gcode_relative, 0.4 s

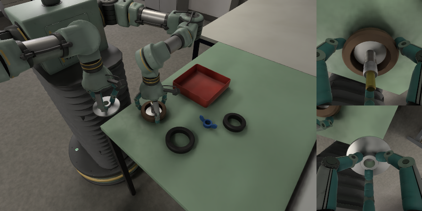R 353 -65 124, 0 0 -100, -18 -98 0, 29, tips 0 -22 146, 20 11 145, -21 11 145. L 430 86 24, 0 0 -100, 86 -50 0, 96, tips 0 59 147, 48 -27 147, -48 -27 147. Camera 804 -247 582, -49 47 -73, 72 69 -3

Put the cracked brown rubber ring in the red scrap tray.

T1 G91 G1 X0.0 Y0.0 Z0.0 A0.0 B0.0 C0.0 S14.0
T2 G91 G1 X0.4 Y-0.3 Z36.0 A0.0 B0.0 C0.0 S81.2
T2 M100 (index) 1.1 -0.8 0.0
